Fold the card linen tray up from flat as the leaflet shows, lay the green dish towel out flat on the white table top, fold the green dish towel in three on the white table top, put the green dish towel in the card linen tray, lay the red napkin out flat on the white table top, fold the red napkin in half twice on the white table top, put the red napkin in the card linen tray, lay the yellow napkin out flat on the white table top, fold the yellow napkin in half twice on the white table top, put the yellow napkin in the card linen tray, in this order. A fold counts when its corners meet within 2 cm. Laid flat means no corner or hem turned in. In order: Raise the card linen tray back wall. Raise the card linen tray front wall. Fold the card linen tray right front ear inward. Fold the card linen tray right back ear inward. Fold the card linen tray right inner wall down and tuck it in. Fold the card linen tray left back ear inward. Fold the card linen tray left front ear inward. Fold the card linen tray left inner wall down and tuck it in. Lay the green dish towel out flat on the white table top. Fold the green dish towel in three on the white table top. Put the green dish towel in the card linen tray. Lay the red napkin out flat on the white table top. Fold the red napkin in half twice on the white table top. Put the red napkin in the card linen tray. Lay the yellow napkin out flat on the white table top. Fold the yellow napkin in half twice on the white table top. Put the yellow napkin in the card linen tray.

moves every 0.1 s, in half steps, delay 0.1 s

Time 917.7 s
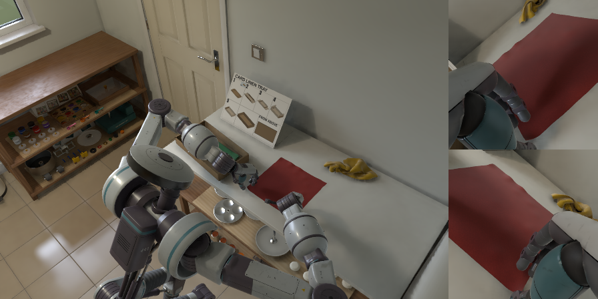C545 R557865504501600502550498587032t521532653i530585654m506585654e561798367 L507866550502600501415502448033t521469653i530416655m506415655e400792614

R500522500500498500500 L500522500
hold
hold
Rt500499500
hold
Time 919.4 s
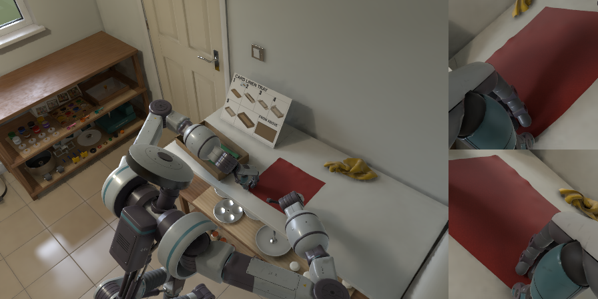C545 R558869506499600497549503587012t523545651i529576653m506579653e563798371 L509869551497600498414497448012t522456651i530426652m506422653e401794614

R503502504i500495499m500496499 L506502501t500497501i500501502m500504501
R503502506t500506498i500496499m500496499 L506504501t500495500i500503501m500505500
R503500506i500497500 L506504501t500495500i500503500m500505500
R503500506t500503500 L506504501m500501500
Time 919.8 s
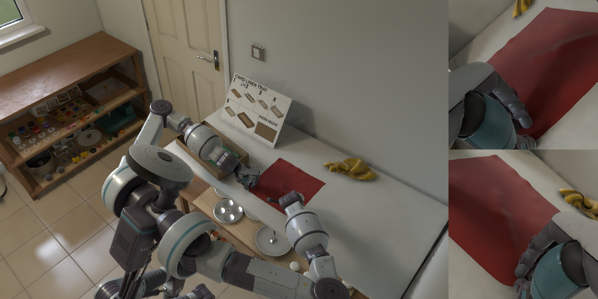C545 R559869507499600497549503587001t523551649i530571652m506575652e563799372 L510868551497600499414497449011t522458653i530428654m506426655e402794614

R505500505t500502500i500498500m500498500 L504504501t501491497i500505498m500503499
R505500505t500503500i500497499 L504502501t501486495i500508497m500504498
Ri500497499m500498500 L502502502t501486495i500508497m500504498
Rt500504499i500497499m500498500
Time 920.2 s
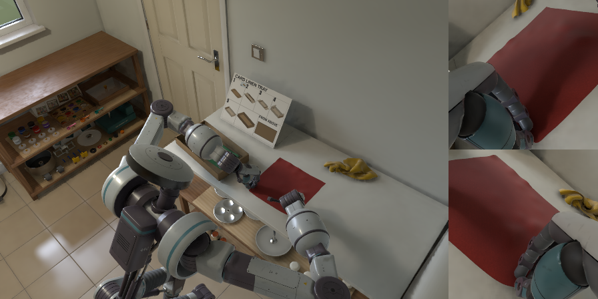C545 R559869508499600497549503587000t522553649i530569652m506572652e564799372 L511869552497600499414497449000t522449651i530434653m506430653e402794614

Ri500497499m500498500
Ri500496499
Rm500499500
Rt501504499m500499500
hold
Ri500496499m500499500
Rt501504499m500499500
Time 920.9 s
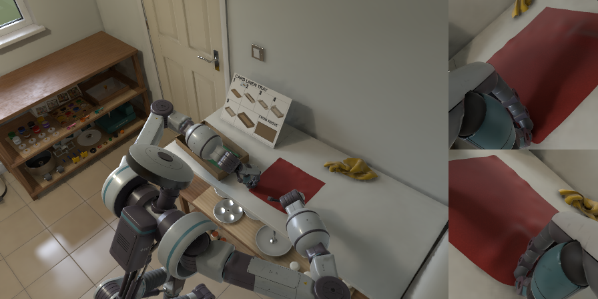C545 R559869508499600497549503587000t522554649i530568652m506569652e564799373 L511869552497600498414497448000t522448651i530434653m506432652e402794614

Ri500495499
Rt501505499m500499500
Rm500499500
R500500500t501506498i499495498 L500498500
R500492502i499494498m500498500 L502490502
R503482504t501506498 L503482504e500484500
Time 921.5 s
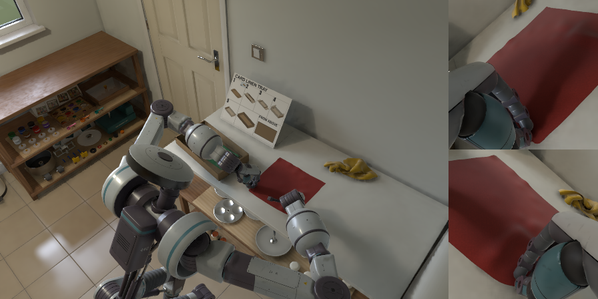C545 R559869508499600497549503587000t522555650i530568653m506567652e564799373 L511868552497600498414497448000t522448651i530434653m506432652e402794614

R505476503502502500500 L503476506500498498500e498480500
R500500500500500500500i500493498 L500500500500500500500t500507503i500496502m500497503e500502500
Rt501507498m500499500 Lt500503503i500499502m500500503
R498510500 Li500500502m500502502
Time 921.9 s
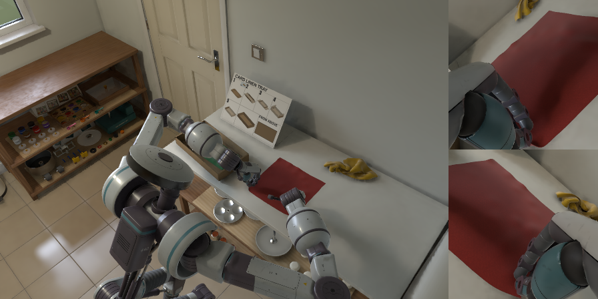C545 R560867508499600497549503587000t522554650i529567653m506566652e564798373 L511866552497600498414497448000t522450652i530432654m506431654e402792614

Rm500499500 Lt500497501i500504501m500505500
Rt501508497i500493497 Lt500495500i500506500m500506500
Rt500491503i500503501m500505502 Lt500497500i500504500m500500499
R500496498502500500500t500489503i500504501m500506502 L498496498502500498500t500504499i500496499m500495499
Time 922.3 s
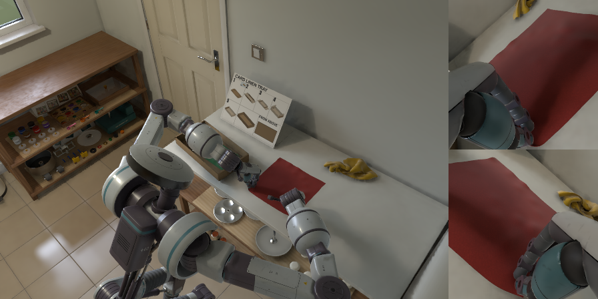C545 R560867508499600497549503587000t522555651i530567653m506566653e564798373 L511867552497600498414497448000t521450654i530434656m506436655e402793614

R497490496504500497500t500491502i500503501m500504501 L495492497503500495500t500502500i500498500m500498500
R495488493506500497500t500493501i500505501m500505501 L493488495503500493500t500501499i500496500m500499500
R492490489506498497500t500499500i500501500m500501500 L491490493503500493500i500500499m500500501
R492494485t500496500i500504500m500504500 L487494492t500504500i500497499m500496500
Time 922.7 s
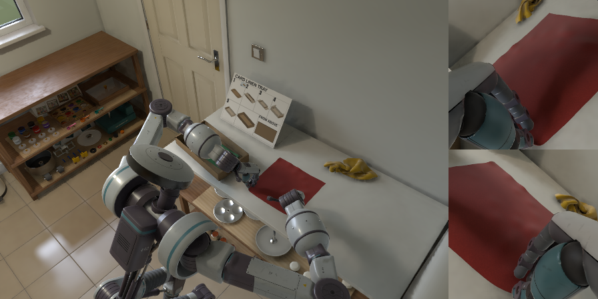C545 R559865507500600500549500587008t521544653i530572655m506572655e563798371 L510865552500600500414500448000t521452653i530431656m506433654e401793614

R491496483502500500500t500499500i500501500m499500500 L482498491t500502500i500499499m500499500
R491496483t500496500i500504500m500504500 L483500493t500503500i500497500m500497500
R491498483t500494500i500506500m500506500 L483500493t500505500i500495500m500495500
R494500489t500491500i500509500m500509500 L487500496t500508500i500492500m500491500
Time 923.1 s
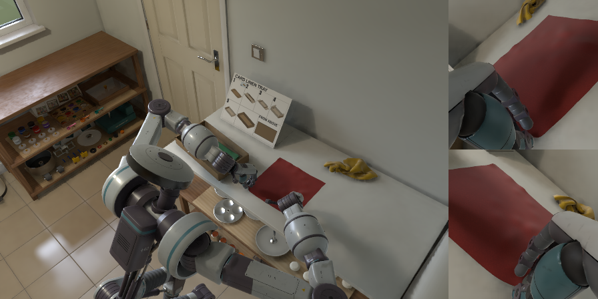C545 R557864504501600501549498587013t521541653i530575654m506575654e561798366 L507865550502600501414502448004t521454653i530430654m506430654e399793614

Rt500490500i500509500m500509500 Lt500511500i500489500m500489500
L500502500500500500500t500511500i500489500m500489500
Lt500509500i500492500m500492500
Rt500499500
